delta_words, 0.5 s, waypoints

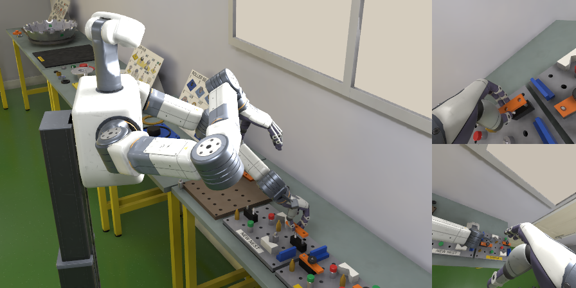R 115 672 1345, 0 100 0, 99 0 16, 96, tips 15 -12 123, 21 106 124, 4 106 125, -13 107 122, -28 104 102. L 271 1045 1466, 1 100 1, -87 2 -50, 16, tips 16 -31 124, 24 -62 125, 6 -62 125, -10 -43 56, -22 -42 51. Base. Camera 1126, 0 44 90, 100 1 0

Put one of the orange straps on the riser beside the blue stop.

R right 0 L down 13 tipnear 1 cw 1 tipright 1 close 15t504471488i498514494m499513494r500500500l500500500 B500500500
